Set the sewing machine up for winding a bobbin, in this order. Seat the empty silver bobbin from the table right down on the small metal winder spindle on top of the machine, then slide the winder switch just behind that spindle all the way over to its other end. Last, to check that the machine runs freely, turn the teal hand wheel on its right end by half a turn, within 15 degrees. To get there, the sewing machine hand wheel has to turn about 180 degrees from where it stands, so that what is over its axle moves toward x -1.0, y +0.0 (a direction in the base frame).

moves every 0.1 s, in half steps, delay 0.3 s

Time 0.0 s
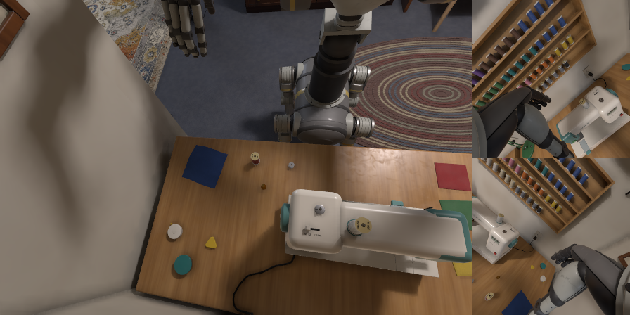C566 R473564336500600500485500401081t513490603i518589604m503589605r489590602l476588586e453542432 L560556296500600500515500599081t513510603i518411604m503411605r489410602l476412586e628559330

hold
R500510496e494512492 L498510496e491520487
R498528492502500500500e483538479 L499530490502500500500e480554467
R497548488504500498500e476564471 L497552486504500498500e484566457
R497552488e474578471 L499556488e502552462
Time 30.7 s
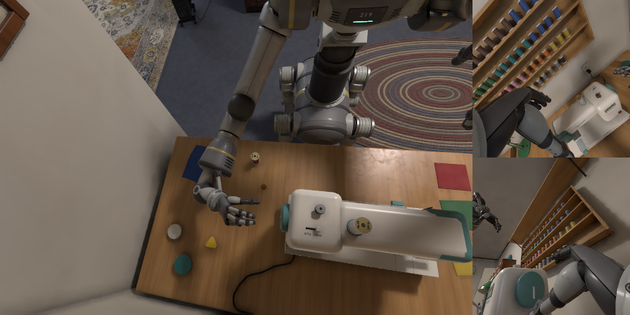C566 R484651273599500484491419442081t513490603i520588605m505589606r492534555l482532550e475658360 L560568295499600500515500599081t513510603i518411604m503411605r489410602l476412586e628572321

hold
hold
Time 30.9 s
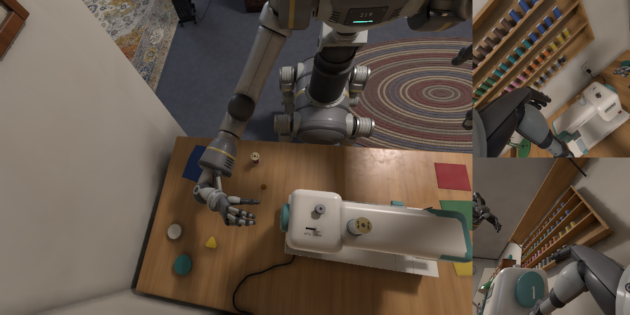C566 R484651273599500484491419442081t513490603i520588605m505589606r492533556l482532550e475658360 L560568295499600500515500599081t513510603i518411604m503411605r489410602l476412586e628572321

hold
hold
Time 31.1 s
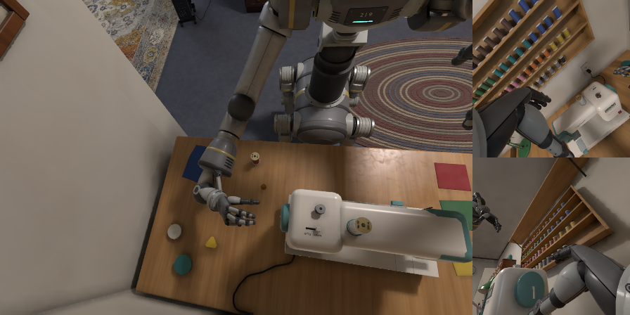C566 R484651273599500484491419442081t513490603i520588605m505589606r492533556l482532550e475658360 L560568295499600500515500599081t513510603i518411604m503411605r489410602l476412586e628572321

done
